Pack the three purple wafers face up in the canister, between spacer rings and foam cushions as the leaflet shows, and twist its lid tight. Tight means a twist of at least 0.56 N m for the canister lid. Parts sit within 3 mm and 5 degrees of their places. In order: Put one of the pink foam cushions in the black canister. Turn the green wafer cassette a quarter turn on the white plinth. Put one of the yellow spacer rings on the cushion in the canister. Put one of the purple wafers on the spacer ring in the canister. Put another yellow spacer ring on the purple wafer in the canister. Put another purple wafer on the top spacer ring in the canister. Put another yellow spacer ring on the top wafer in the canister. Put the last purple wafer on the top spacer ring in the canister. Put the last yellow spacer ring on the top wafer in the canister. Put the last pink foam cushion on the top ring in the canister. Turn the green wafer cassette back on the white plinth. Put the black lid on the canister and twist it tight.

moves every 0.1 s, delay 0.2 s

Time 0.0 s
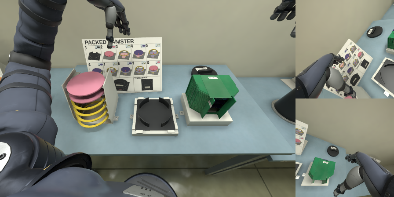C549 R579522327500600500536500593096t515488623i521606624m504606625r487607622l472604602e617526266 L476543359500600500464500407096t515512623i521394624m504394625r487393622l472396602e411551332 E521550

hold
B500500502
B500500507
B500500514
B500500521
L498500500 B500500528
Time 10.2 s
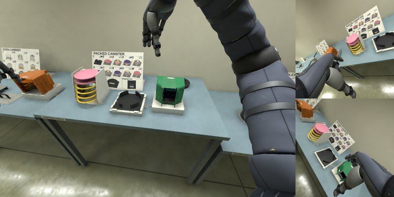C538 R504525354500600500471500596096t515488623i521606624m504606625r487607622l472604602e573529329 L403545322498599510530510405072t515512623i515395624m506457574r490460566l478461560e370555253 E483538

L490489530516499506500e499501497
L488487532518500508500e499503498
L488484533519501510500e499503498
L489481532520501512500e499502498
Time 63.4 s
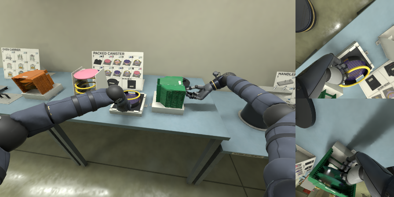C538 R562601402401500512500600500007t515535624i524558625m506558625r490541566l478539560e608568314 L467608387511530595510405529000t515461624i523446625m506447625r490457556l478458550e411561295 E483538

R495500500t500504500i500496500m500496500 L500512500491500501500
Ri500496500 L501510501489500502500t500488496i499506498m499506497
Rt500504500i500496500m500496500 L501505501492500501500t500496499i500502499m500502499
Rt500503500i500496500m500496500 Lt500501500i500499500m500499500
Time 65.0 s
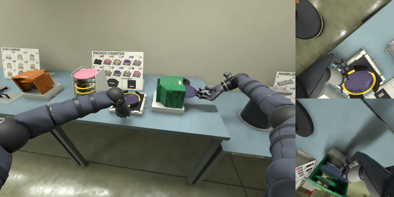C538 R580601399401500516500600500000t515541624i524552625m506552625r490541559l479540553e611568312 L466615380510544589511410543009t515465624i524441626m506441625r490459562l479460556e411563295 E483538

R529490481500518500500 L462492489507494497500r500500502l500500502
R525482483500517500500 L453494497509493497500m500499500
R514466490500514500500r500501499l500501499 L449496502509493497500
R503453496500511500500 L449495505509492497500
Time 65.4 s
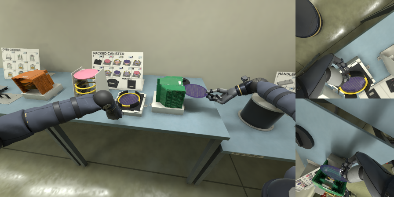C538 R593598393408500539500600500000t515541624i524552625m506552625r490542557l478541551e624564296 L453610375505536593506407536011t515467624i524440626m506440625r490459565l478461559e399562289 E483538

R492448498500510500500 L451494509508492498500e479500480
R482453497500511500500 L453495513507492499500e485499485
R466468496500513500500 L455497518506492500500e492501492
R452484495500514500500 L457498522505493500500e497503497
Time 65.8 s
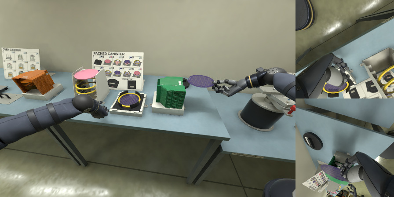C538 R594580391417500555500600500000t515541624i524552625m506552625r490543556l478541551e630558285 L432609378495524597499403524012t515467624i524440626m506440625r490459566l479461559e388564279 E483538

R445494495500513500500 L459495524505493501500e499501498
R443499494500513501500 L461496521504493501500
R443501493500513501500 L469497515503495500500
R443501493499512501500 L479498510503497500500
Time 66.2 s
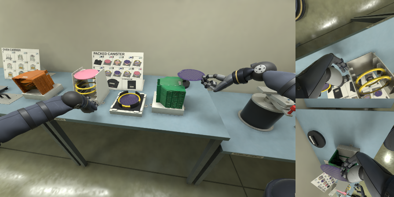C538 R574573390429501571501600500000t515541624i524552625m506552625r490543556l478541551e632555280 L413607387484517597498401517012t515467624i524440626m506440625r490459566l479461559e386564277 E483538

R444501494499513500500 L489499505
R445500496499514500500
R445501497499515500500e474512546
R444503497499515500500
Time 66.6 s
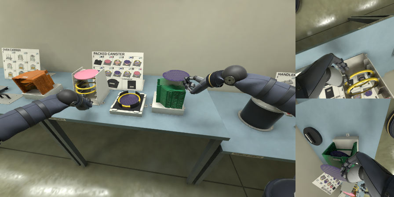C538 R549574387443501582501600499000t515541624i524552625m506552625r490543556l478541551e629558289 L405606391481514597497401513012t515467624i524440626m506440625r490459566l479461559e386565277 E483538

R443503497499516500500
R443505497498517500500
R444504498497517500500
R444504498497517500500e429504546
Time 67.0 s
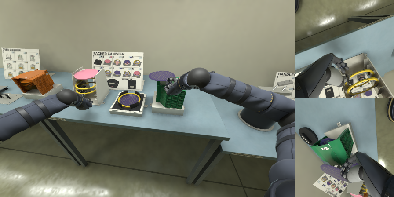C538 R526575386463503593501600497000t515541624i524552625m506552625r490543556l478541551e614564310 L405606391481514597497401513012t515467624i524440626m506440625r490459566l479461559e386565277 E483538

R444508497497516499500e426502537
R444514497497515499500e425503528
R447520498497514500500e429504519
R450524499497512500500e436496512
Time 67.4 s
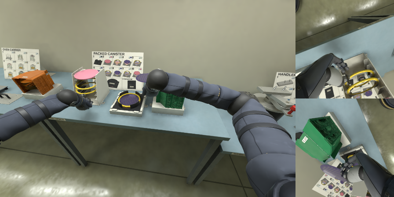C538 R503578386487507599500600493000t515541624i524552625m506552625r490543556l478541551e584568330 L405606391481514597497401513012t515467624i524440626m506440625r490459566l479461559e386565277 E483538

R454527501497510500500t501515494e444488507
R458531502497509500500e448495502
R461535503497507500500e452506498
R464535502496505500500e457503495
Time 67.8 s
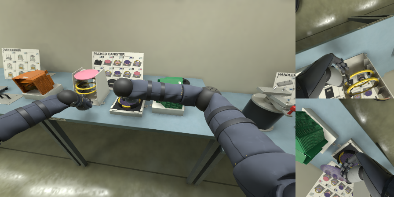C538 R482589386505512599499599488000t515541624i524552625m506552625r490543556l478541551e556566336 L405606391481514597497401513012t515467624i524440626m506440625r490459566l479461559e386565277 E483538

R473527501497504501500e466501495
R482517501498503501500
R492510500
hold
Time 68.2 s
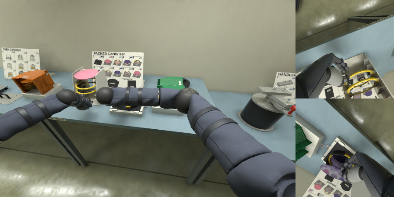C538 R469602387514515598498599485000t515541624i524552625m506552625r490543556l478541551e537566334 L405606391481514597497401513012t515467624i524440626m506440625r490459566l479461559e386564277 E483538

R500501500
hold
hold
hold
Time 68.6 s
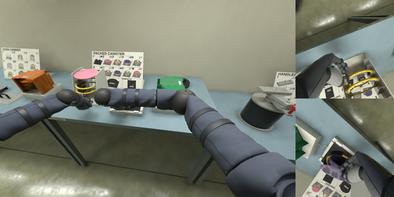C538 R467603387514516598497599484000t515541624i524552625m506552625r490543556l478541551e534567334 L405605391481514597497401513012t515467624i524440626m506440625r490459566l479461559e386565277 E483538

R499506499499500502500 L498500507
R499512499498501503500 L497500513
R499514500499501502500 L496501518
R499514500 L496501518
R500514499498500501500 L496500514
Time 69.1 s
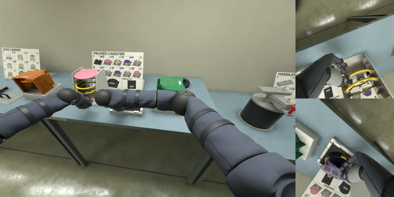C538 R467606387514518597495598482000t515541624i524552625m506552625r490543556l478541551e534569334 L404605394481514597497401513012t515467624i524440626m506440625r490459566l479461559e388565279 E483538

R501512499495500501500 L498500509t500496500i500505500m500504500
R501508500490500501500 L499500504t500495500i500506500m500505500
R500506500486500502500 Li500506499m500505500
R499505500485500503500 Lt500496500i500506499m500505500
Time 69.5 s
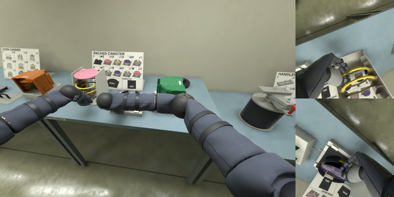C538 R467612387515522597494598479000t515541624i524552625m506552625r490543556l478541551e534571333 L403606400480514597497401513011t515466624i524441626m506441625r490459566l479461559e392565283 E483538

R500504500486500502500t501511496i498495498m500494497 Li500502500m500505500
R501502500491500501500t500504499i499498499m500498499 Lt500496499i499502499m500501499
Rt500499500i500501500m500501500 Lt501489496i498505498m499503497r500500498l500500498
Rt500498500i501502500m500502500 Lt502483493i498508497m499506496r500500497l501500497
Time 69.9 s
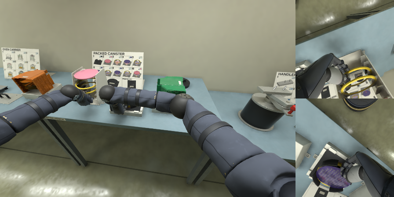C538 R467615387514542590491591459000t515541624i524552625m506552625r490543556l478541551e534572333 L403606400481514597497401513002t515463625i524447626m506446626r490459566l479461559e393565283 E483538

R500499500t500498500m500502500
Lt502484494i498509496m500508496r500500497l501499497
Rt500499500 L500499499r500500497
Rt500501500 L499498494i498509496l500500498
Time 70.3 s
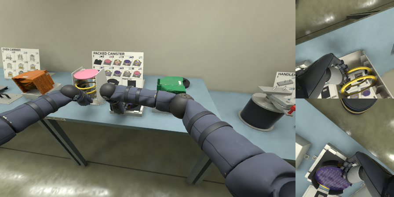C538 R467615387514544589491590457001t515539624i524554625m507555625r490543556l478541551e533571333 L403606400481514597497401513000t515461624i524447626m506446625r490459563l479461557e392565283 E483538

Rt500501500 L498497488m499507497r500500497l500500498e490494492
R500500497 L497497482
R500500495 L497497476r500499497l500499498
R500501494 L495498467
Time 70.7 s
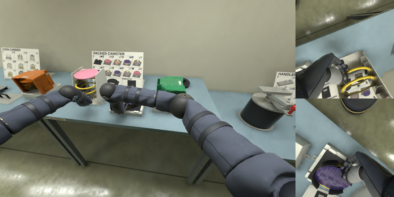C538 R467615387513544589491590457001t515539624i524555625m507555625r490543556l478541551e533571333 L402606397481514597497401514000t515461624i524447625m507447625r490459560l479460554e390565281 E483538

R499501494 L494498460
R499501493 L493499455r499499498l500499499
R499500491t500499500i500501500m500501500r500500501l500500501 L494499455
R499497487t500498500i500502500r500499502l500499503 L499499458
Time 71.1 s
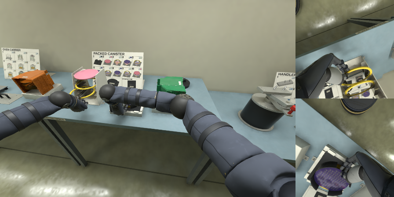C538 R467616384514544589491590457001t515539624i524555625m507555625r490543556l478541551e534572333 L400605384481514597497401513000t515461624i524447625m506446625r490459557l479459552e381564271 E483538

R500492483501500500500t500497500i500503500m500502500r500498506l501497504 L506499463499502500500e485496473
R508482483503498500500t500497500m500502500r500499504l501498505 L518498475499504500500e493495487
R518474487505496499500l500499503 L528498487499506500500
R528468495507494499500r500500502l500500502 L535498495499507500500
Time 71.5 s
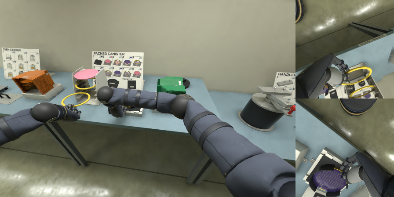C538 R466614379513544589491590457003t515538624i524556625m507556625r490541559l478540553e535572333 L400604366482514597497401514000t515461624i524447625m506446625r490458556l478459551e372563257 E483538

R535466501509493499500l500500502 L537499498499506500500
R538463505510493499500r500500502 L536498499500506500500
R538462505510492499500r500500502l501500502 L535497500500506500500
R539464505509491499500 L535498503499506500500e511497519
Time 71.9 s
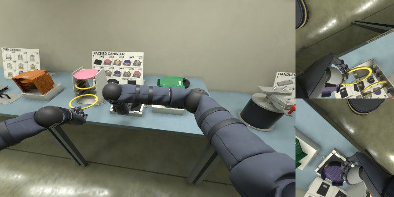C538 R477601376506534594495594466007t514536624i524558625m507558625r490541562l478539557e549567336 L414604362490515598499401515000t515461624i524447625m506446625r490458556l478459551e373563259 E483538

R541467506509491499500r500500502l500500502 L536499506498506500500e513496521
R545473506509490500500l500500501 L534499510498505500500e515497523
R549478506508488500500r500499501 L532500513498505500500
R552484507507486500500 L531500515498504500500
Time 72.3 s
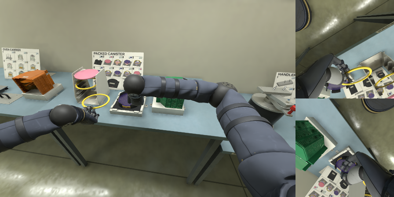C538 R493586378493520598500598480007t515536624i524558625m507558625r490541565l479539559e570560335 L429604363499517599500401517000t515461624i524447625m506446625r490458556l478459551e378563267 E483538

R553486508507484501500i499501500e571496462 L531498518498503500500
R555492508506483502500e570497452 L530499519498503500500
R556494510505483502500e565498445 L529498520498504500500
R555496509504482501500t500499501 L528499520498504500500
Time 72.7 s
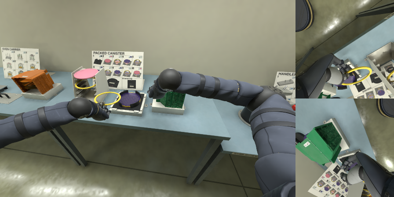C538 R514576381473509596502600491007t515536624i524558625m507558625r490540566l479539560e599558323 L443603370505520598501402520000t515461624i524447625m506446625r490458556l478459551e386562277 E483538

R552498508503482501500 L528500520498503500500
R549498510503481501500 L528501520498503500500
R546499512502481501500 L527500519498503500500
R543501513501481500500 L523500517498502500500
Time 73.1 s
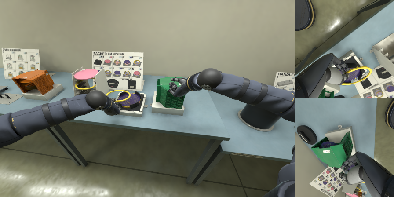C538 R536575385449503586501600497008t514535624i523559625m507558625r490540566l479539560e622558300 L456603379510523597502403523000t515461624i524447625m506446625r490458556l478459551e396562287 E483538

R541503513501481500500 L518500513498502500500
R539504513501481500500 L510500507
R537505512501481500500
R531508512501481500500 L499499500
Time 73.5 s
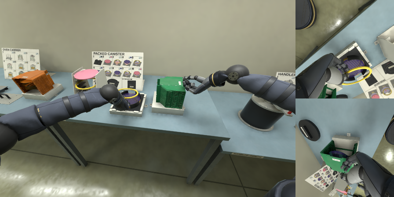C538 R555576389427501569500600499008t514535625i523559625m507558625r490540566l479539560e629557288 L466603386513526596503403526000t515461624i524447625m506446625r490458556l478459551e407562293 E483538

R524513514500481500500
R513519515500481500500
R503525515501481500500
R497528515501482499500
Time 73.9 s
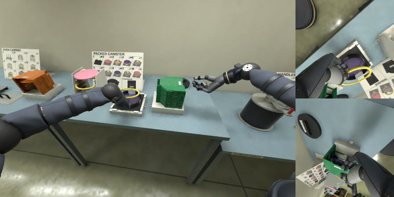C538 R569579394411500546500600499008t514535625i523559625m507558625r490540566l479539560e626559293 L467603387514526596503403526000t515461624i524447625m506446625r490458556l478459551e408562294 E483538

R495528514500484499500e471509536
R495522510500488500500
R496514506500492500500
R498507502500496499500
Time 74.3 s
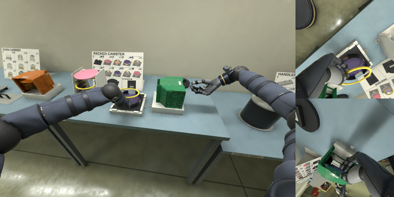C538 R568591399402500521500600500008t514535625i523559625m507558625r490540566l479539560e616564308 L467603387514526596503404526000t515461624i524447625m506446625r490458556l478459551e408562294 E483538

R500502501
R501500500500500500500
hold
hold
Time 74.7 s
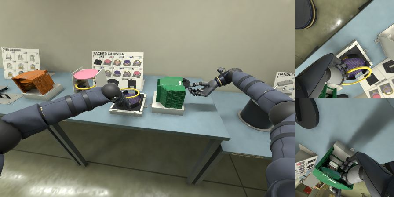C538 R567595401401500513500600500008t514535625i523559625m507558625r490540566l479539560e610565313 L467603387514526596503404526000t515461624i524447625m506446625r490458556l478459551e408562294 E483538

R493500501 L500507500498501498500
R486500501 L500513500496502496500
R483499502 L500515500497501497500
R483499502 L500514500
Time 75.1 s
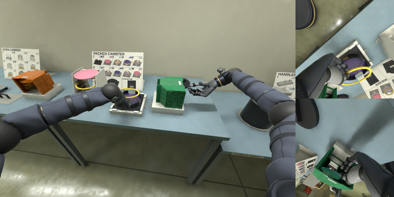C538 R566595401401500513500600500008t514535625i523559625m507558625r490540566l479539560e610565314 L467604387515527595503404527000t515461624i524447625m506446625r490458556l478459551e408562294 E483538

R486499502 L500514499496500501500
R490500501t501505500i500496500m500496500 L500512499493500501500
R495500501t501506500m500495500 L500510500490500501500
Rt500506500i500495500m500495500 L500509500489500501500t502488496i498506498m499506497r500499500
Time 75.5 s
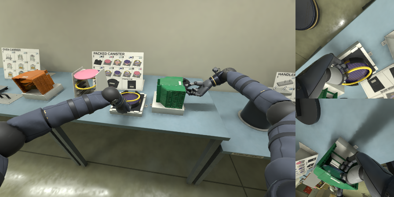C538 R560595402401500513500600500008t514535625i523559625m507558625r490540566l479539560e609565314 L467611387516531594501405532000t515461624i524447625m506446625r490458556l478459551e409565294 E483538

Rt500505500i500495500m500495500 L500504500493500501500t501496499i499502499m500502499
Rt500503499i500499500m500499500 Lt500501500i500499500m500499500r500501500
Rt501509497i500498499m499497498r500500499l500500499 L500499500t500502500i500498500m500498500r500501500
R501499499t502516494i499496497m499494496r500500497l501500497 Lt500503500i500497500m500497500
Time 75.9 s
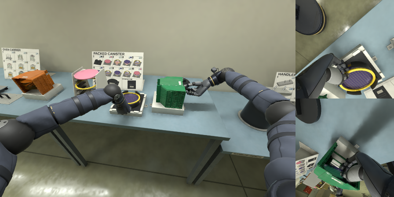C538 R558595402401500513500600500000t515540625i523554626m507553626r490540566l479539560e609566315 L467615386516544589502410544000t515461624i524447625m506446625r490457556l478459551e412565296 E483538

R507499499t502518492i498493496m499492495 L499500497
R515499498t502517493i498493497r500500497l501501497 L499501494t500502500
R520499497m499491496r500500497l501500497 L499501493t500501500i500498500r500500503l500501501
R522500496 L499501493m500499500r500501504l501503503
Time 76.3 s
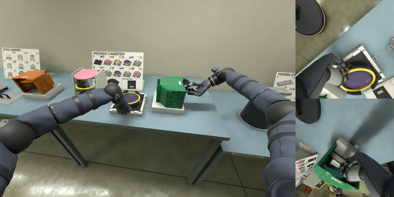C538 R560595402401500513500600500000t515542624i523553625m506553625r491540563l479539557e609565314 L467615386515544589502410544006t515464624i524443625m506442626r490458556l478459551e412565296 E483538

R527500496r500500497l500500498 L499501494r500501503l501502505
R532499495 L499501493r500501506l500500504
R534499494500503500500r499501497l500501498 L499497488l500500503
R534500491500506500500 L496493482t500502501i500498500m500499500r500500504
